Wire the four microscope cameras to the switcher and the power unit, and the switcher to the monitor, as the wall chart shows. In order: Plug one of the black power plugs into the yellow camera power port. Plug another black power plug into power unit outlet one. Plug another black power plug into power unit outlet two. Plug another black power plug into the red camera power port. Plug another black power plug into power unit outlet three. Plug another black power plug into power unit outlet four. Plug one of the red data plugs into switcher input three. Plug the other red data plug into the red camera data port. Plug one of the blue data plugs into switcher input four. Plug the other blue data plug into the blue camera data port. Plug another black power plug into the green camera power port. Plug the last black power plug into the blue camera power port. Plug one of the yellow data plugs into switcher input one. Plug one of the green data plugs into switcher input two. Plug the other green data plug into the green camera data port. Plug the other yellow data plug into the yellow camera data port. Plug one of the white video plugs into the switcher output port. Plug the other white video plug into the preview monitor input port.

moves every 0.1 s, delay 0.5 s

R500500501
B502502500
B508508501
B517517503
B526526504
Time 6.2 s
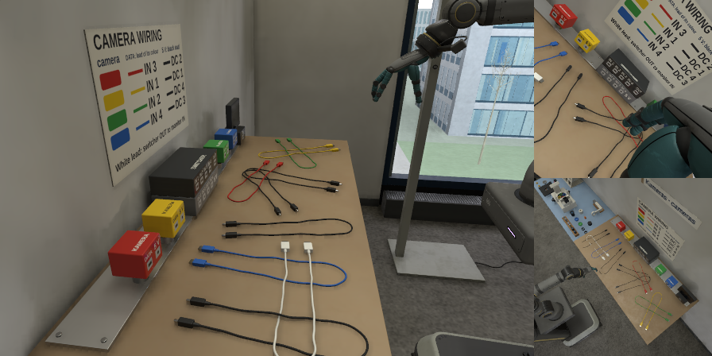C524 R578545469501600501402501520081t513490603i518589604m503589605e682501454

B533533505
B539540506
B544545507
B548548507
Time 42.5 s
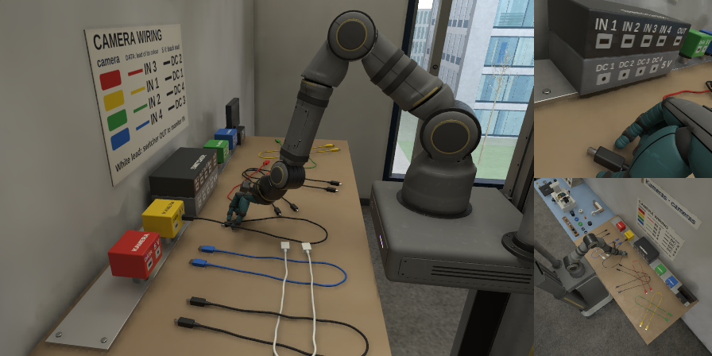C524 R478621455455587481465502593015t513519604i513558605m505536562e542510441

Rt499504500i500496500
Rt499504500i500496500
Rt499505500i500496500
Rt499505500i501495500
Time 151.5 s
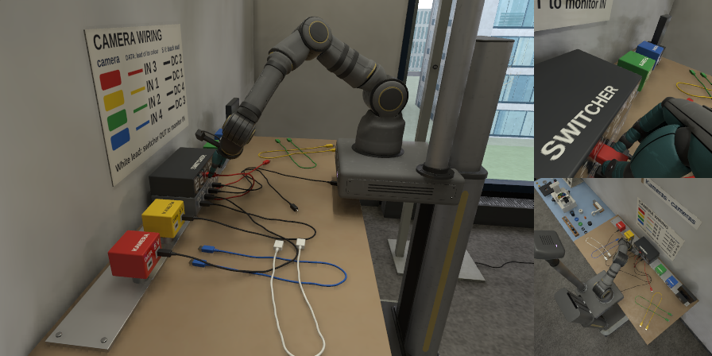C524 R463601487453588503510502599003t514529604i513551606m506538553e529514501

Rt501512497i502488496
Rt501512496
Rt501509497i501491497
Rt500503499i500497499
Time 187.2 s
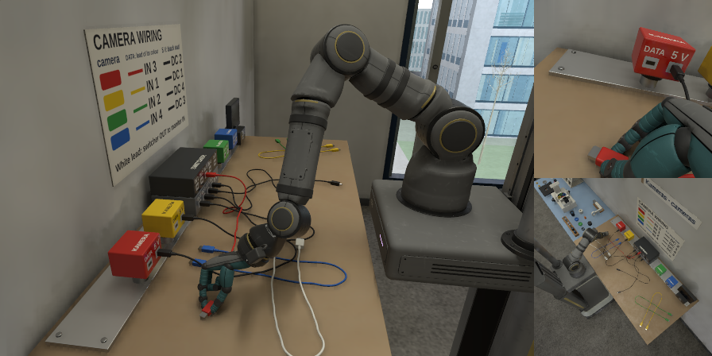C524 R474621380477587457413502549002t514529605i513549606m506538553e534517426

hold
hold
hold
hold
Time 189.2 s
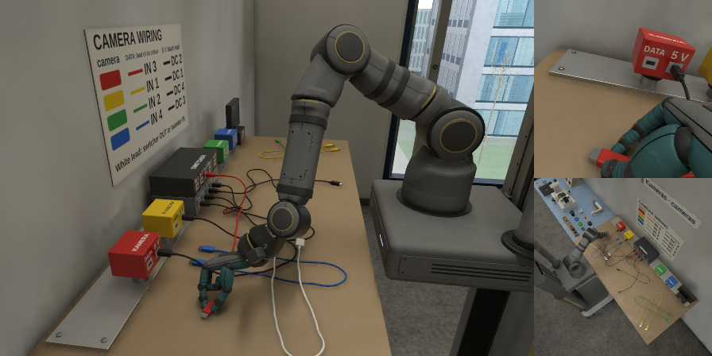C524 R474621380477587457413502549002t513529604i513549606m506538553e534517426

hold
hold
hold
hold
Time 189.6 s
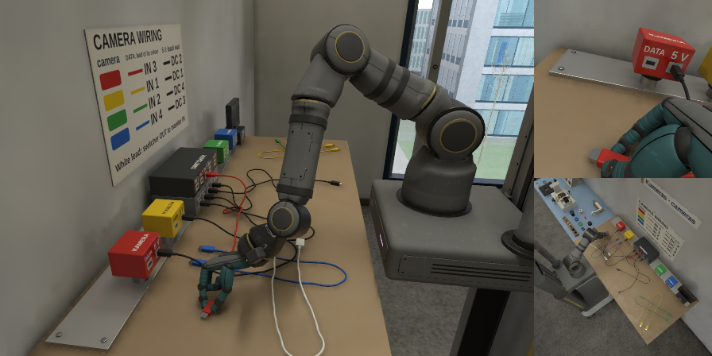C524 R474621380477587457413502549002t513529604i513549606m506538553e534517426

hold
hold
hold
hold
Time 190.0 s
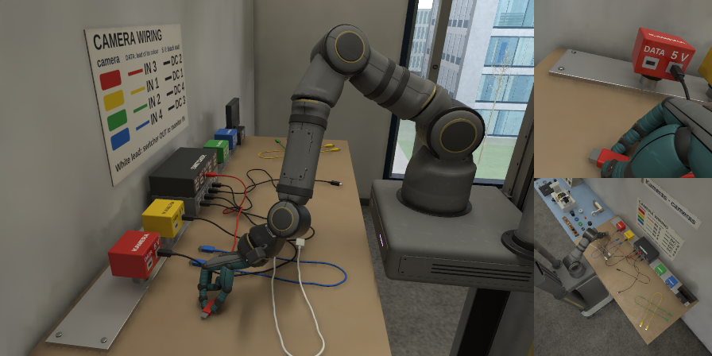C524 R474621380477587457413502549002t513529604i513549606m506538553e534517426

hold
Rt503512496
hold
hold
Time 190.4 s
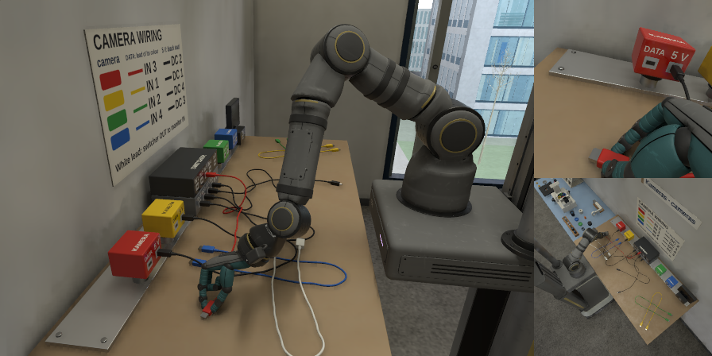C524 R474621380477587457413502549002t513529604i513549606m506538553e534517426

hold
hold
hold
hold
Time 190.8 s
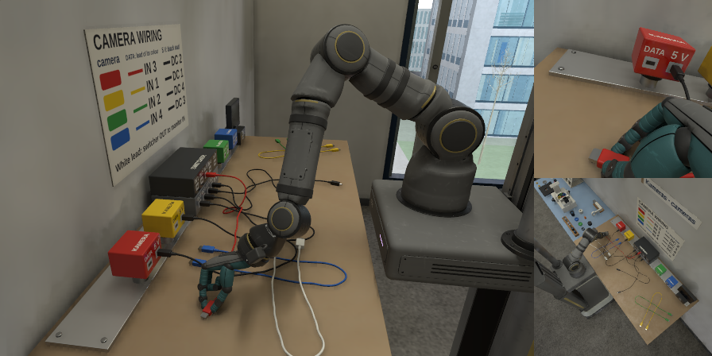C524 R474621380477587457413502549002t513529604i513549606m506538553e534517426

hold
hold
hold
hold
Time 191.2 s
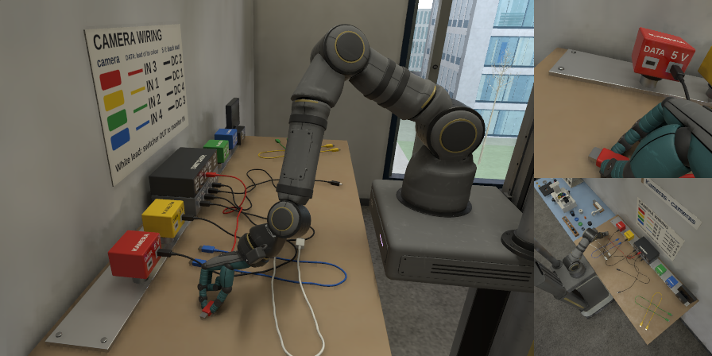C524 R474621380477587457413502549002t514529604i513549606m506538553e534517426

hold
hold
Rt500513496
hold
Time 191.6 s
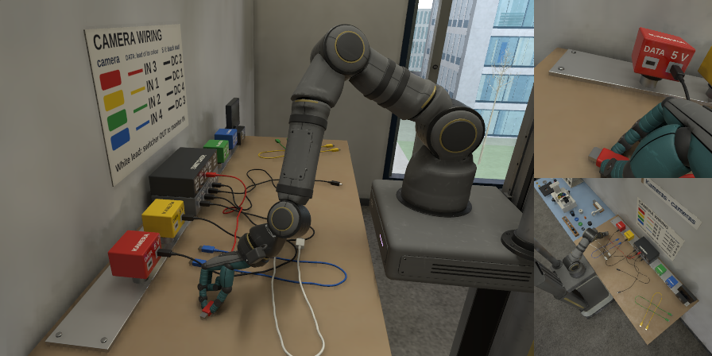C524 R474621380477587457413502549002t515529604i513549606m506538553e534517426

hold
hold
hold
hold
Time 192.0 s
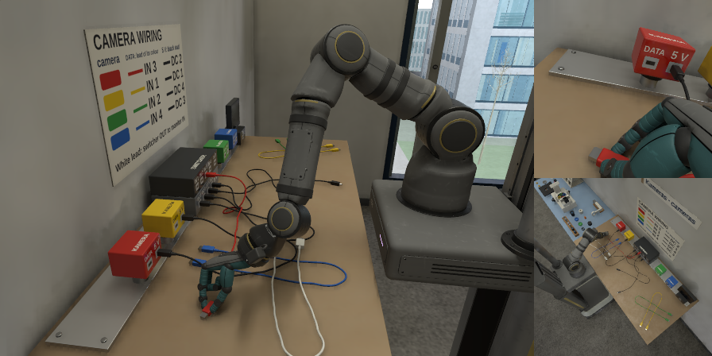C524 R474621380477587457413502549002t515529604i513549606m506538553e534517426

hold
hold
hold
R500495501
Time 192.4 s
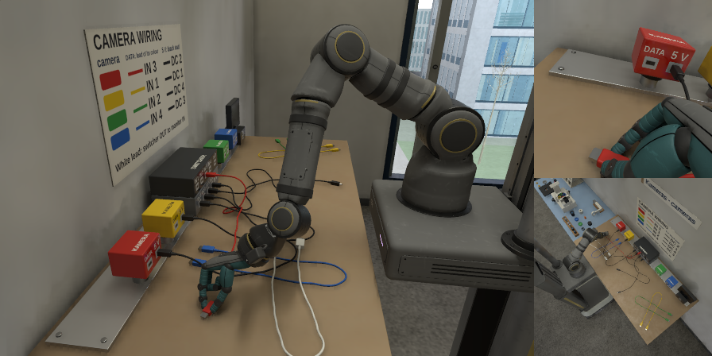C524 R474621380477587457413502549002t513529604i513549606m506538553e534517426

R499490501500501500500
R498486502501505500500
R497484503501510499500
R496487505502515498500
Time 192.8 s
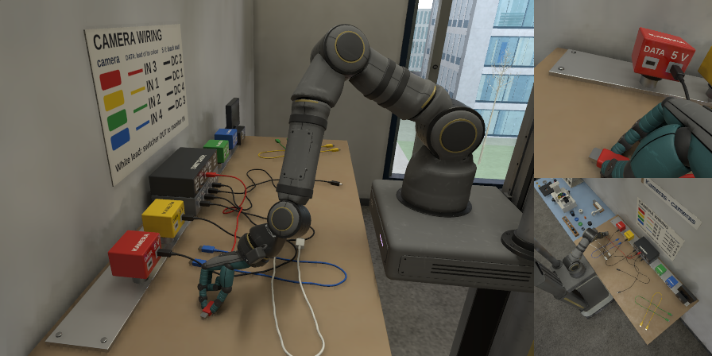C524 R474621380477587457413502549002t513529604i513549606m506538553e534517426

R495490506502520498500
R495493506503522498500
R495494506503523497500
R495494506503524497500
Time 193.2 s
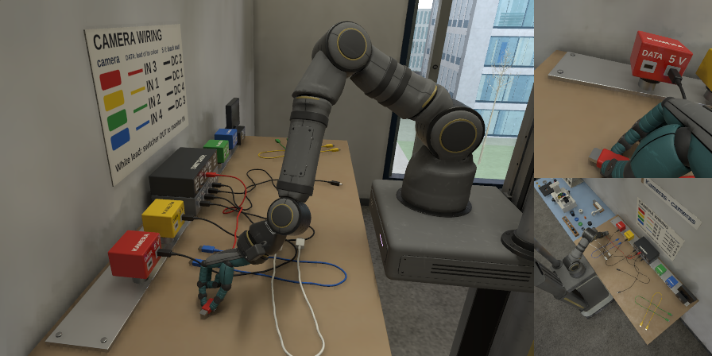C524 R474618380476587457414502551002t513529604i513549606m506538553e535515425

R495495507502524497500
R495495506502524497500
R494495507502524497500
R492494506503524497500
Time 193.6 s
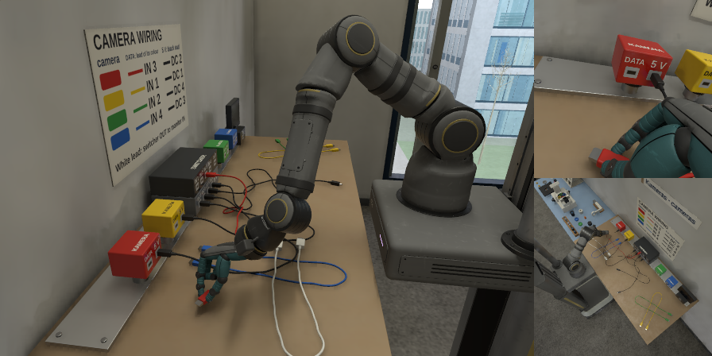C524 R472615382470589465426502567002t513529604i513549606m506538553e536513420

R491494507503524497500
R489493506503524497500
R487493506502524497500
R485492506502524497500
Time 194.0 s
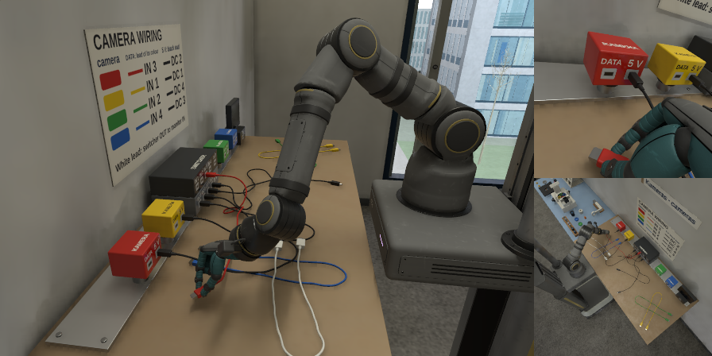C524 R471614384466590474442502582002t513529604i513549606m506538553e536515418

R485492506502524497500
R485492507502524496500
R485491506502524496500
R484491506502523496500
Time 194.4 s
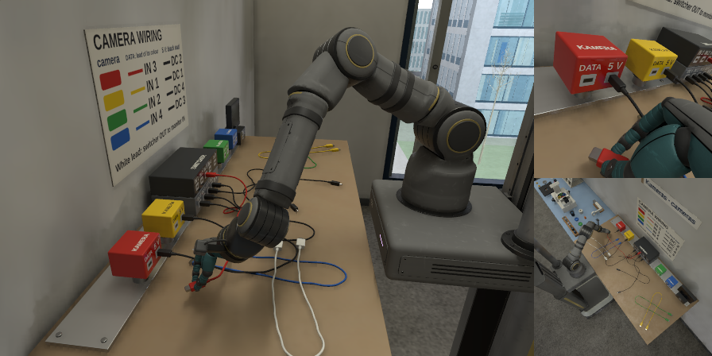C524 R468612387463592487468501595002t513529604i513549606m506538553e533520414

R483492506502522497500
R482495506502518498500
R482498505501513499500t503514495i502487495
R483500504501508499500t503517494i503484494
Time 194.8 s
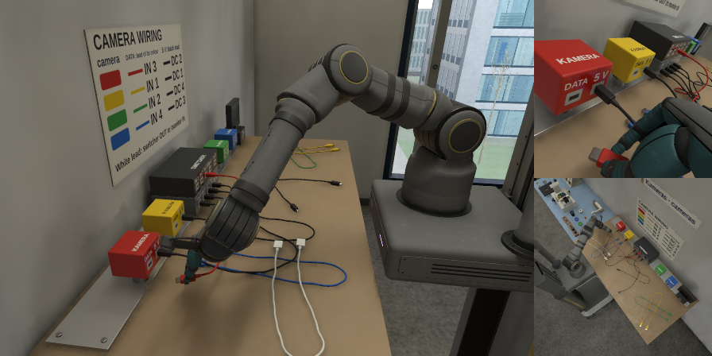C524 R463610389465594498493499600002t513529604i513549606m506538553e531527410

R486500504t503519492i503482492
R491500503t503517493i503484493
Rt503512496i502488496
hold
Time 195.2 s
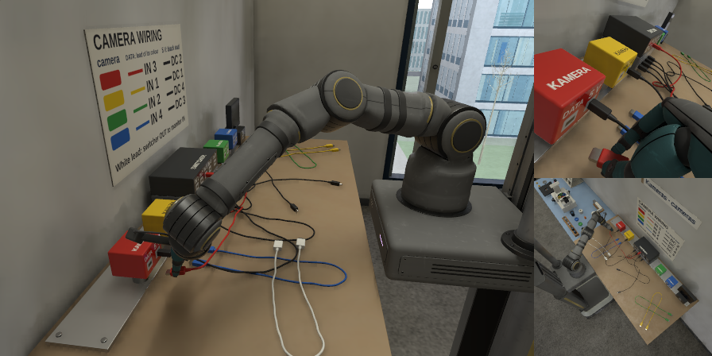C524 R458608391469595507515497599002t513529604i513549606m506538553e529539404

R499500501500500501500
Ri501487495
R500500501
hold
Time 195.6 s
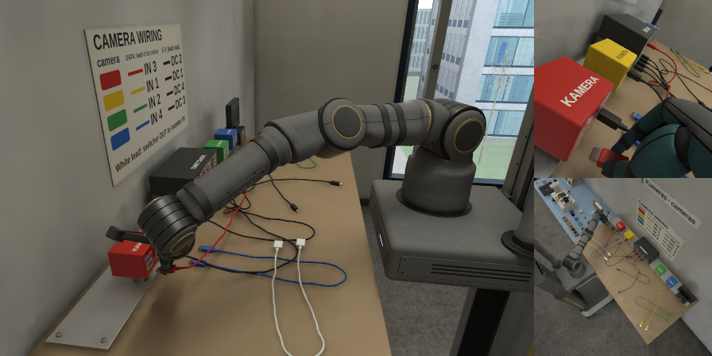C524 R455608391470595510520496598001t513530604i513550606m506538553e529545401

hold
R500499501500501501500
R500498502500501502500
R500498502500501504500
